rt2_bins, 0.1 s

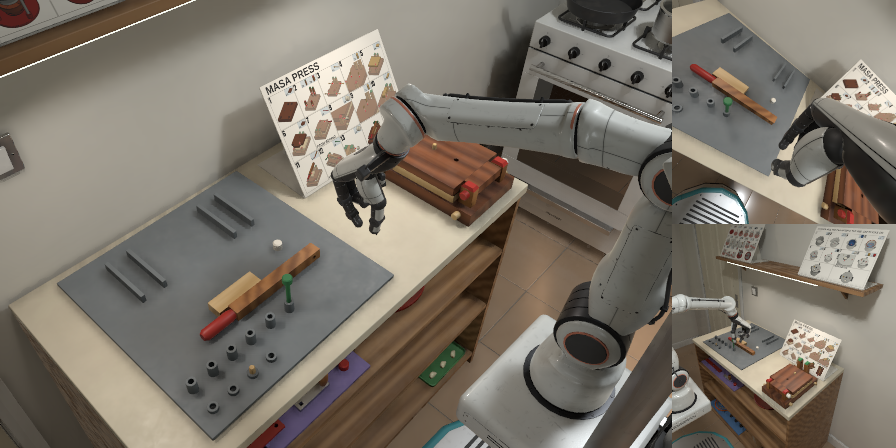R 513 104 201, -24 -2 -97, 97 3 -24, 9, tips 21 45 177, 22 89 178, 9 62 105, -14 57 94, -30 56 85. Base. Camera -71 761 1070, 51 -50 -71, -70 -72 1

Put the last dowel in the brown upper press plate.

0 127 146 127 128 127 131 238 128 128 128 128 128 128 128 128 128 128 128 128 128 128 128 128 128 128
